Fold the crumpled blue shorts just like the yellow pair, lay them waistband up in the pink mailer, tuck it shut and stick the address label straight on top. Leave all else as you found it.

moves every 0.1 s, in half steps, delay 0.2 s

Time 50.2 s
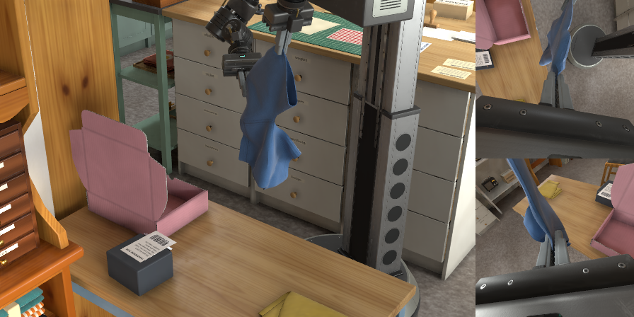C529 R509705710515550415402499482004e492692828 L530659670486595527588499548003e597583628

B499501583
B499501585
R502498500 B499501586
B499501585
B499501585
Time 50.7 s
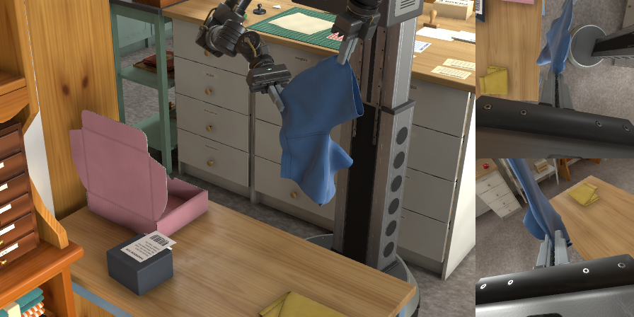C529 R534705688540550423412499453004e482692795 L566659655478595522569499572003e644583636

B499501583
B499501584
L500498502 B499501582
B499501580
B499501576
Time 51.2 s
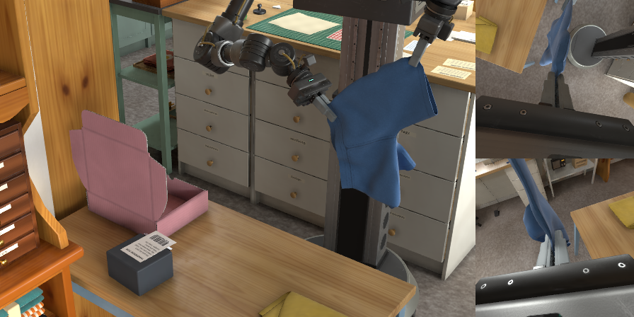C529 R567705673562550439431499428004e484692759 L607659653473595514543499590003e687583659

B499501572
R498500502 B499502567
B499502563
B499502559
B499502555
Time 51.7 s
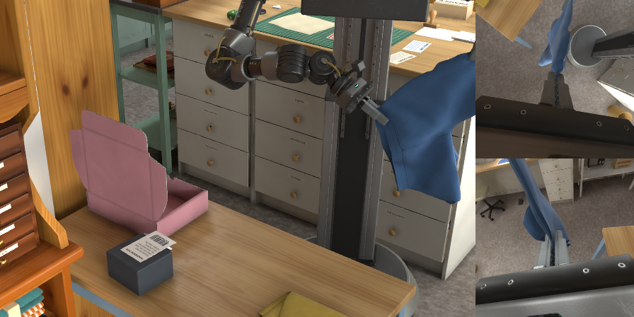C529 R599705670576550459453499412004e495692729 L643659661470595506516499599003e717583689

B499502548
L498500500 B499502543
B500502537
R496498499 L496498499 B500502530
B500502523
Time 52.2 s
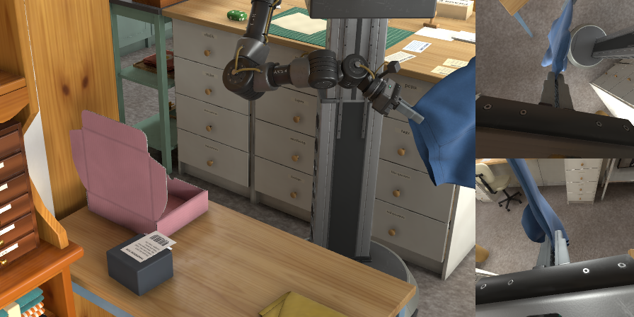C529 R619705672582550473470499405004e507692710 L664659672469595500498499600003e733583715

R496500499 B499502516
L498500500 B500502510
B501502503
L498498500 B504502493
B510502480
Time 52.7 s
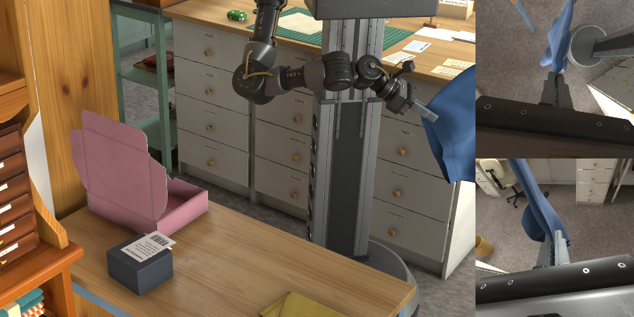C529 R628705675585550481479499402004e512692704 L674659679470595497489499599003e738583726

L499500496500502500500 B517501466
R497502493 L497502491 B523501450
R495502493 B529500437
B535499424
R494500497 L494500497 B539497414
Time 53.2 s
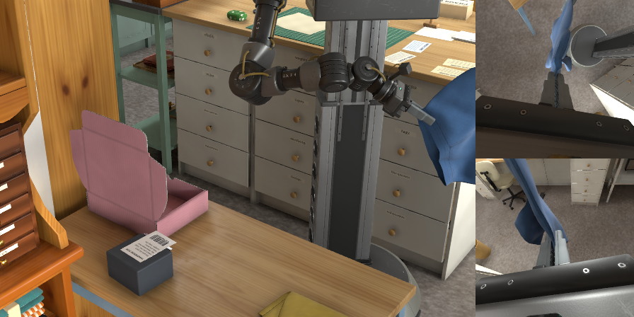C529 R624704668583550477474498403004e509692702 L669659669469595498495500600003e735583712

R494500497500502498500 B542497411
B545496408
B547495408
R498500502 B548495407
B547495411
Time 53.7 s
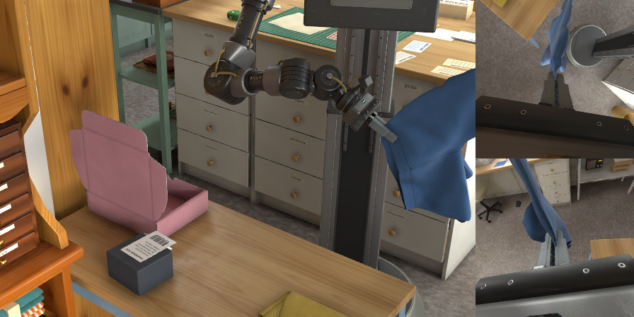C529 R593705643575550456450499413004e491692706 L637659633470595507520500598003e713583658

B544495416
R499498504500500500500 B541495422
B538495430
B534496439
R504498503 B529496450
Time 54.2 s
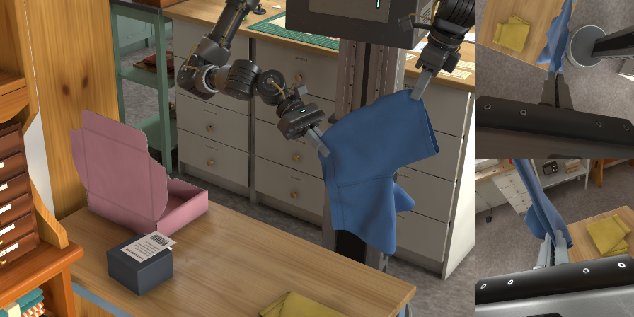C529 R551705626558550436426499433004e473692717 L590659602474595516549499587003e669583604

B523497461
L506498503 B517497473
B510498486
R508496503 L510496503
hold
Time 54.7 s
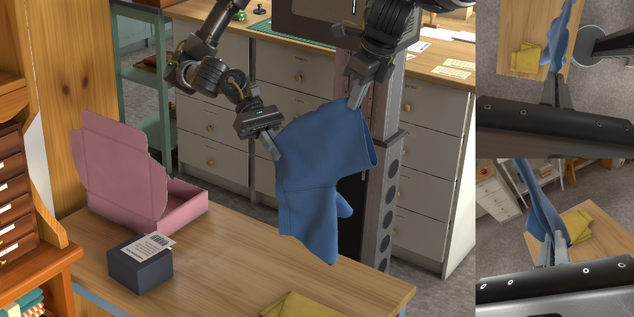C529 R525705622546550427416499446004e464692725 L560659592477595520563499578003e637583580

hold
hold
R496502499
hold
hold
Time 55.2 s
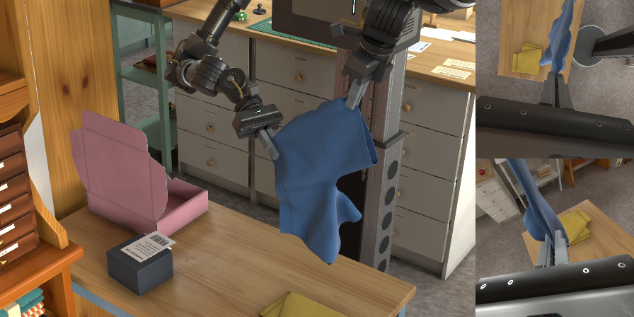C529 R524704622545550426415499447004e464692725 L559659592476595520564500577003e636583579

hold
hold
hold
B500500500
hold
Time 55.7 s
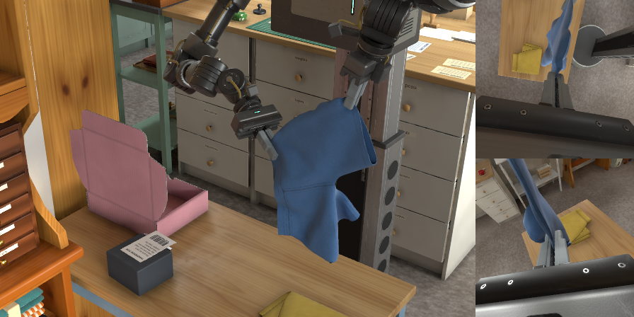C529 R524705622545550426415499447004e464692725 L558659592477595520564500577003e636583579

hold
hold
hold
hold
hold
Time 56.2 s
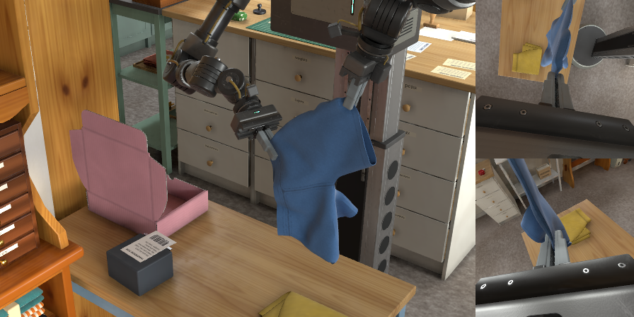C529 R524705622545550426415499447004e464692725 L558659592477595520564500577003e636583578

hold
hold
hold
hold
hold
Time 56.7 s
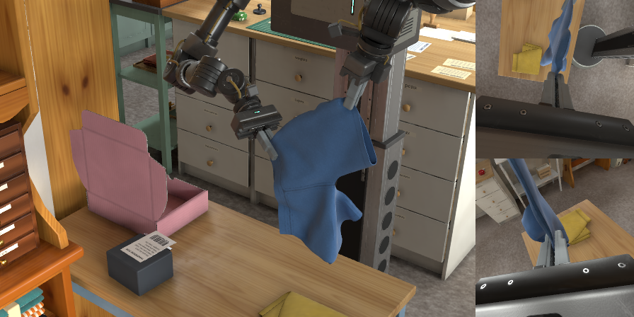C529 R524705622545550426415499447004e464692725 L558659592477595520564500577003e636583578

hold
hold
hold
hold
hold
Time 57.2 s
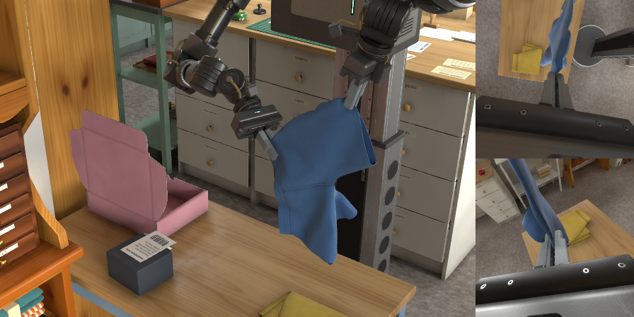C529 R524705622545550426415499447004e464692725 L558659592477595520564500577003e636583579

hold
hold
hold
hold
hold
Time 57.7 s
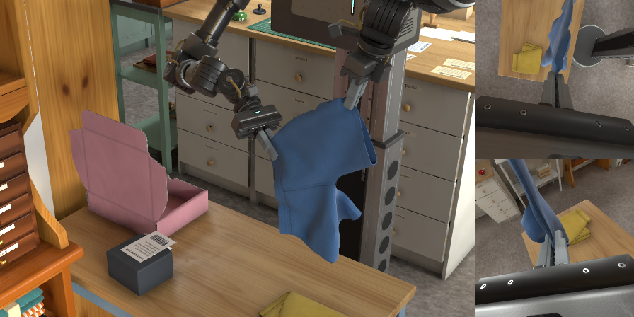C529 R524705622545550426415499447004e464692725 L558659592477595520564500577003e636583579

hold
hold
hold
hold
hold
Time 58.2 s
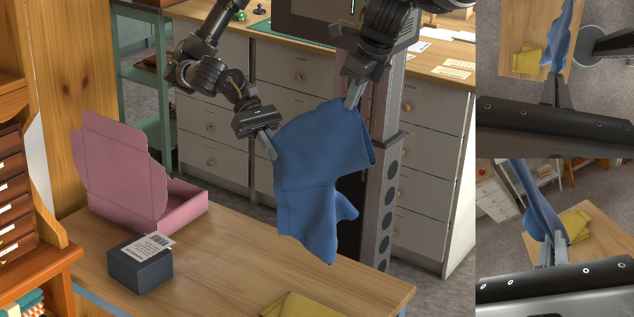C529 R524705622545550426415499447004e464692725 L558659592477595520564500577003e636583579

hold
hold
hold
R493496505502498502500 L495500503
R485494508505498505500 L491502507502500502500
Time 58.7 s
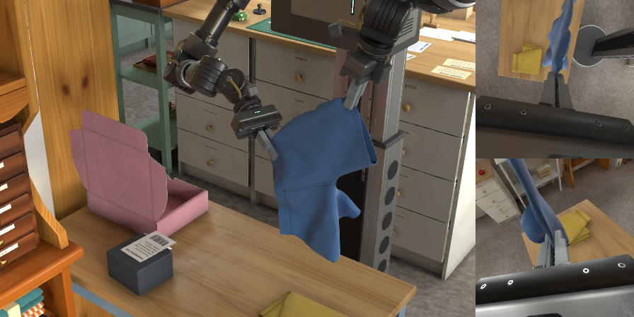C529 R524705622545550426415499447004e464692725 L558659592477595520564500577003e636583579

R476490514507496505500 L484506510503500505500
R471488520509494507500 L482508509503500505500
R466486521511492508500 L480510511503500505500
R468486522513492508500 L480508511503500505500
R468486522513494510500 L480508511505500505500
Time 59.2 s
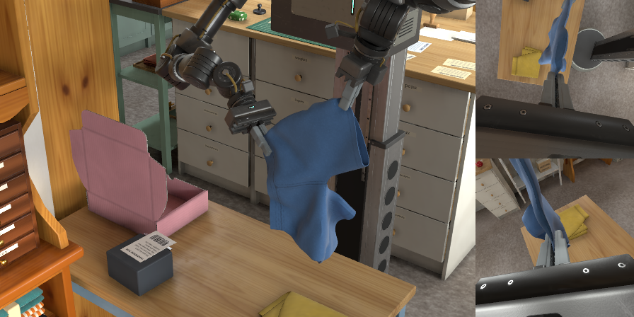C529 R519703625545555430417498445004e458687724 L555660593475594522564500577003e635584578

R466486521511494510500 L480508511505500505500
R468486522511492508500 L480508511503500505500
R468486522511492508500 L480508511503500505500
R466486523511492510500 L480510511503500505500
R466486523511492510500e463446492 L480510513503500505500
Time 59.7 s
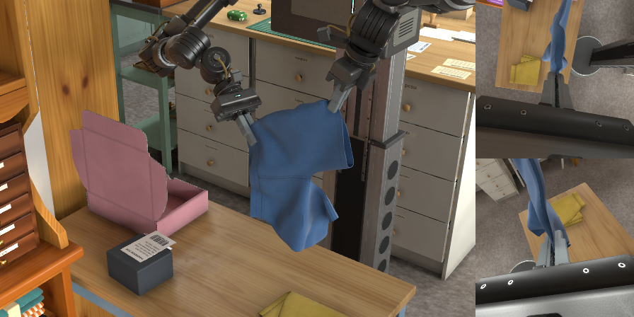C529 R511699630544564437420497440004e448676720 L550662596471592525564499577003e632587576

R468486523511492508500e458436494 L480508511503500505500
R466484523511494508500e458430496 L480508511503500507500
R466486523511494508500e464432497 L482508511503500507500
R468486522511492510500e468432495 L484508512505500505500
R468486522511492510500e470432497 L484508512505502505500
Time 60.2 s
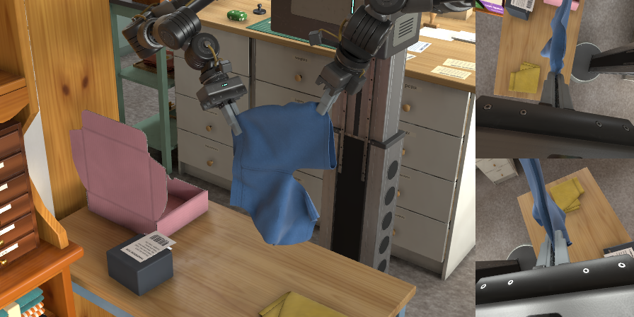C529 R501695636542574448425497434004e438661718 L544665599467590528564500577003e629590575

R466484523513492508500e474434498 L482508509503500505500
R464484523513492508500e475434502 L480508509503500505500
R464484523511492510500e477434505 L480508511503500505500
R466486523511494510500e481438503 L480508511503500505500
R466486523511494508500e488448502 L482510513503500505500
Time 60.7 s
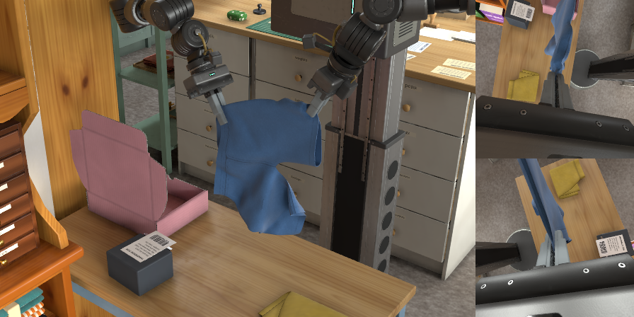C529 R493692642539583459430498429004e430644718 L539668602463587532564500577003e626593574

R464486523511492508500e489452504 L482510511503500505500
R464486523511492508500e489444504 L484508510503500505500
R471488518509494507500e491450505 L487506506
R480490513507496507500e496466501 L491504505502500502500
R489494508e498482502
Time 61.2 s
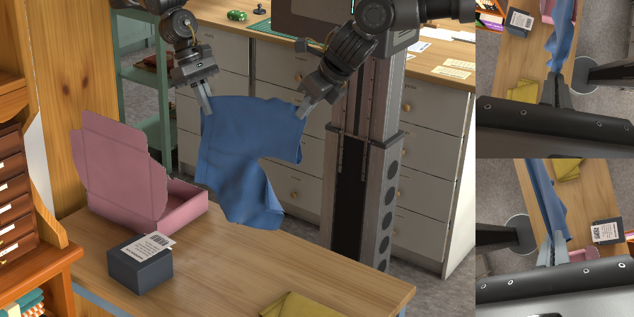C529 R483688647534589469434499425004e427629719 L534670605459584535564500576003e623596573

hold
hold
hold
hold
hold
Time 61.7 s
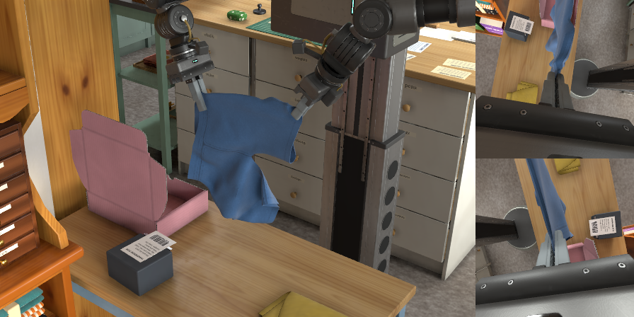C529 R481687649532591473436500423004e426624719 L532671606458583536565500576003e622597572

hold
hold
hold
hold
hold
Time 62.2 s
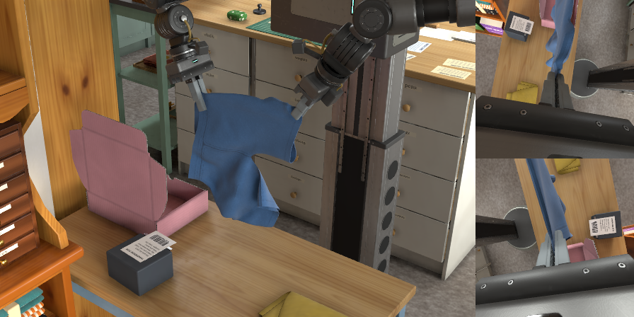C529 R481687649532591473436500423004e426624719 L532671606458583536565500576003e622597572

hold
hold
hold
hold
hold
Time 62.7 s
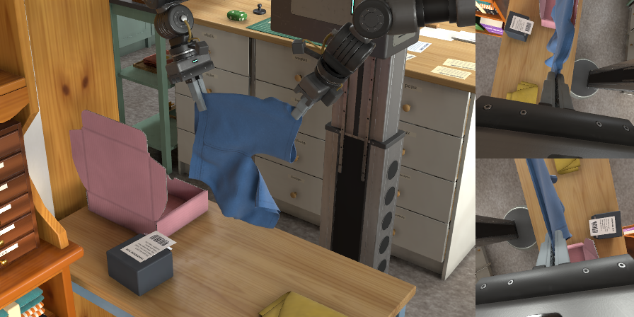C529 R481687649532591473436500423004e426624719 L532671606458583536565500576003e622597572

hold
hold
hold
hold
hold
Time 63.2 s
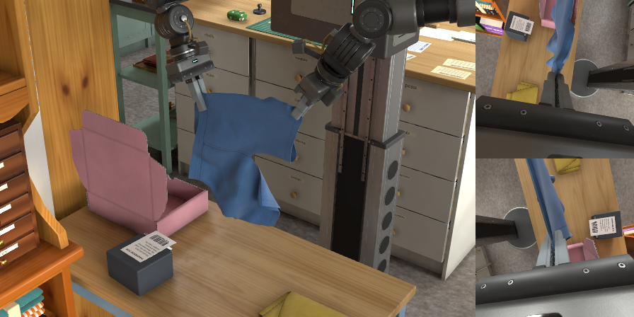C529 R481687649532591473436500423004e426624719 L532671606458583536565500576003e622597572

hold
hold
hold
hold
hold
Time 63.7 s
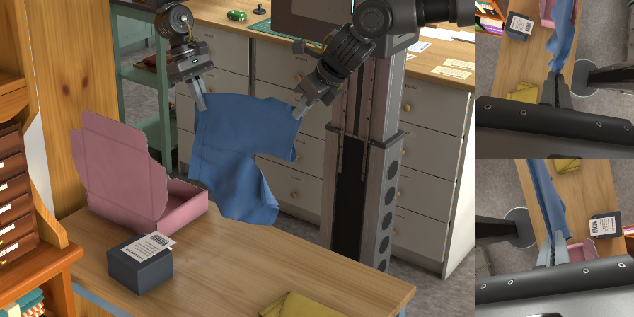C529 R481687649532591473436500423004e426624719 L532671606458583536565500576003e622597572

hold
R499502496500502500500 L502502490
R499502492 L498502484498502498500
R500504484500504500500 L496504475498504498500
R501504478500506500500 L495504469498506498500
R500504476500506500500 L493504467500506498500
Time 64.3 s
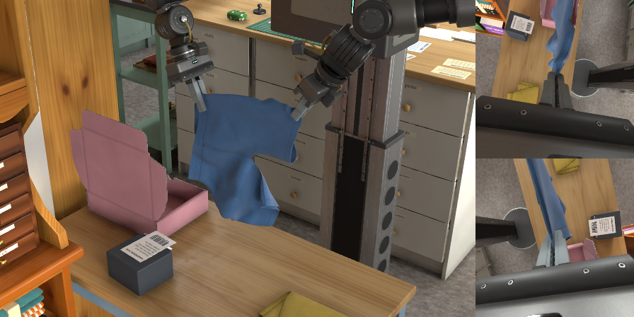C529 R481687648532591472435500424004e426624718 L532671605458583536565500576003e622597572

R500502476500506500500 L493504465500506500500
R502504476500506500500 L493504465498506500500e486492502
R501504478498506500500 L493504467
R501504478498506500500 L491502466498504500500
R501504478500506500500 L491504466500506498500
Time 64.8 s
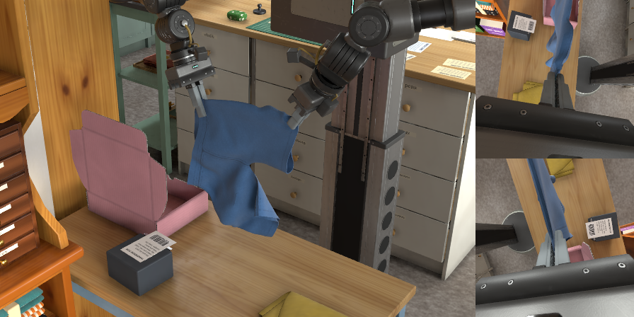C529 R481688642530591471431500427004e428625713 L529672596460583538569500572003e619597572

R502504476500506500500 L491504464500506498500
R500502474500506500500 L491506464498506500500
R500502474500506500500 L493506465498506500500
R500504474498506500500 L493504467500506500500
R502504476498506500500 L491502468500506500500
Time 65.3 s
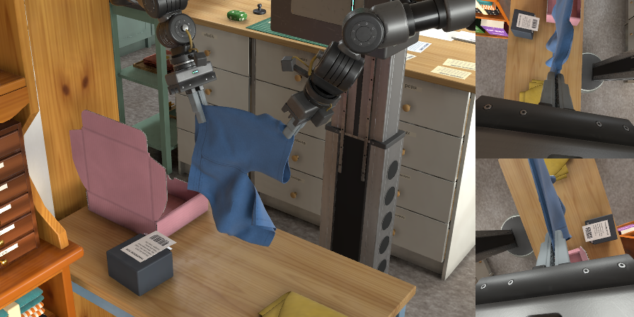C529 R481689635529591470428500431004e430626708 L527673588462584540573500569003e614597572

R502504476500506500500 L488502470498506500500
R502502476500506500500 L488504470
R502502474500506500500 L491506468498504500500
R502504474498506500500 L491506468500506500500
R502504476498506500500 L488506470500506500500
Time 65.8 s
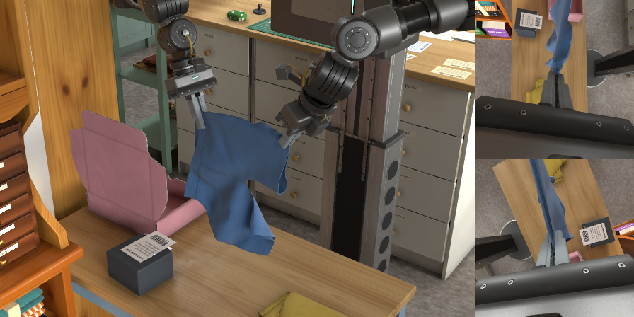C529 R481689629527591468424500435004e433626704 L524674579464584542576500565003e608597572

R502504476500506500500 L489506468500506500500
R502502476500506500500 L489504468500506500500
R499502478500506500500 L489502468498506500500
R499502478500506500500 L491502468498506500500
R499502478500506500500 L491502468
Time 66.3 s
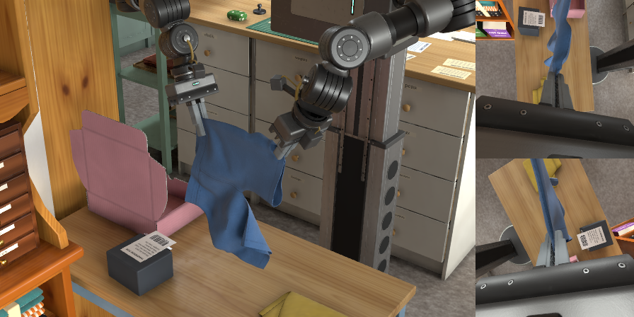C529 R481690622526591466421500439004e436627699 L521676570467583544580500561003e599598573

R500502476500506500500 L489504468500504500500
R500502476500506500500 L491506468500506500500
R499500478498506500500 L491506468498506500500
R499500478498506500500 L488506470498506500500
R501502482500506500500 L490506472500506500500
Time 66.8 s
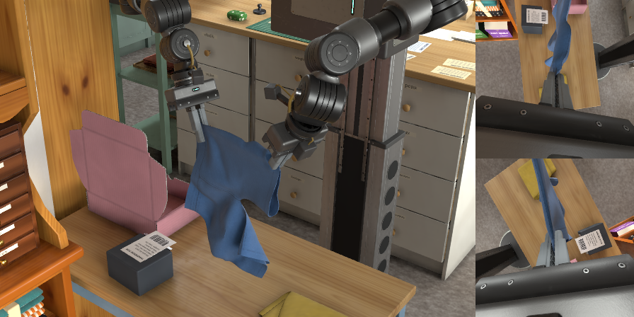C529 R481691616524591466418500443004e439627694 L519677562469583545582500557003e588599576

R499510494 L496510489500502500500
R499518506500498500500 L503516509498498500500
R500522516 L509518522498496500500
R503522521498496500500 L508516528500496500500
R503522523500494500500 L510514528500496500500
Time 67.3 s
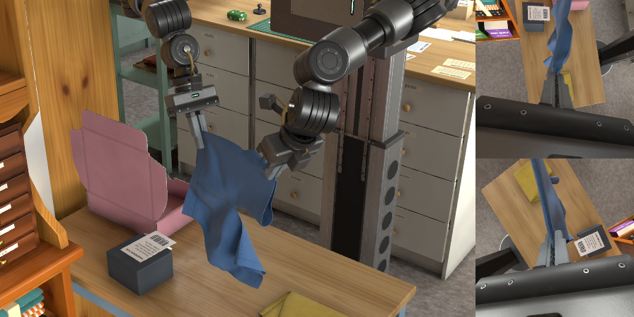C529 R481694612523591465416500445004e440628692 L517680558470584546584500554003e582602578

R499524522500494500500 L510516528500494500500
R499522520500496500500 L508518528500494500500
R499522520500496500500 L510520528
R499522520500496500500 L512518526500496500500e529504492
R499522522500494500500 L510518526500494500500
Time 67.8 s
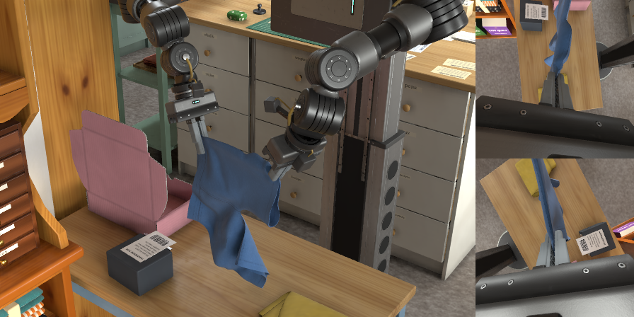C529 R481700618525591466419500442004e438633696 L519685565468584544581500558003e591604574

R501524522500494500500 L510518528500494500500
R501524520500496500500e494508513 L510518528500496500500
R499522520498496502500 L508516528500496502500
R499520522498496502500 L508516528498496502500
R502520525498496502500 L508516529497496504500
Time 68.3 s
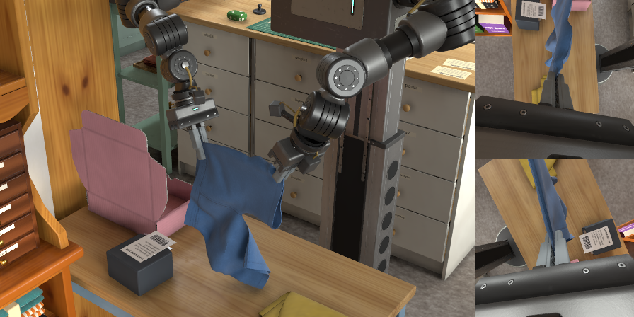C529 R481706623526591467421500439004e437636700 L521690571467584543579500562003e599606572

R502520527497498504500 L506514529497498504500
R504520529495498505500 L505514531497498504500
R502516527495498505500 L506514529495498505500
R502516527497496504500 L508516529495498505500
R504516527497496504500 L506516529497498504500
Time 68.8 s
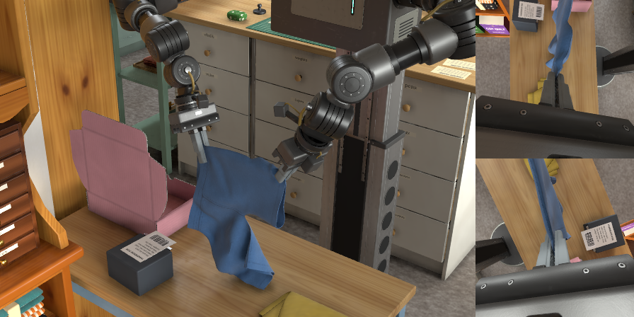C529 R481712629524590465423496436004e434640706 L523694580463584540577504564003e605609571

R502516527495498505500 L506514529497498504500
R502516525495498505500 L506512529495498505500
R502518525497498504500 L505512531495496505500
R502518525497498504500 L507514531497496506500
R502516525495496505500 L508516529497498504500e510508500
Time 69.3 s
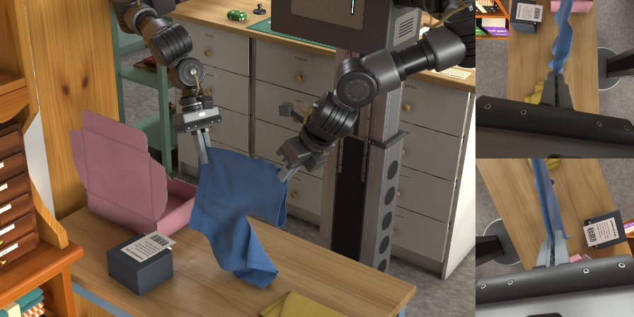C529 R482716636521590462425490434004e433644712 L524698587459584536575509565003e611613570

R502516525495496505500 L508516528497498504500
R500518524495498503500 L506514527495498505500
R500518524497498504500 L506514527495498505500
R503514521497498504500 L506512525497498504500
R504508515497498504500 L505506519498498502500
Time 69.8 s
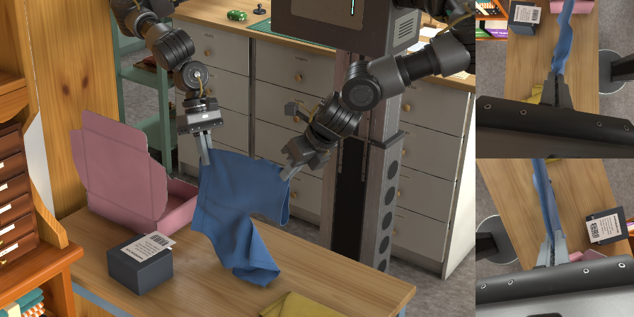C529 R482721642519589459427485433004e431648718 L526702595454583532573514567003e614616570

R503504509
hold
L500500500
hold
hold
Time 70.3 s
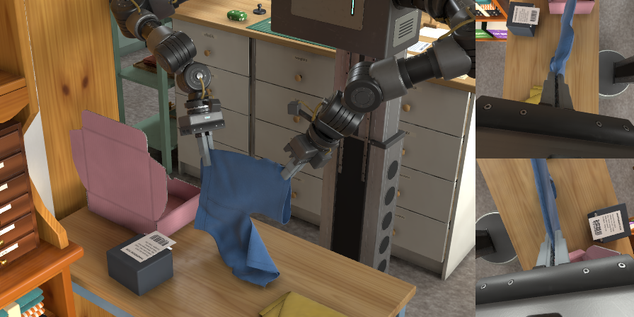C529 R483723646518589458428483432004e431650721 L527704599453583530572517567003e615618570

hold
hold
hold
hold
hold
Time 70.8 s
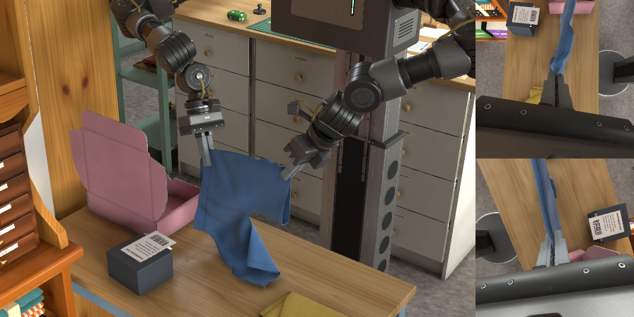C529 R483723646518589458428483432004e431650721 L527704599453583530572517567003e615618570

hold
hold
hold
hold
hold
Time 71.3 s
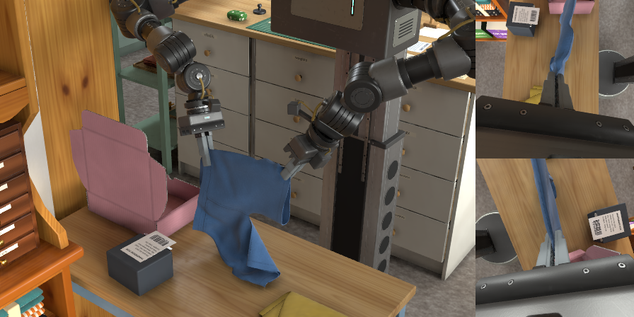C529 R483723646518589458428483432004e431649721 L527704599453583530572517567003e615618570

hold
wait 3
R500500500e503510505
Re510530512
Re518548517
Re520552517
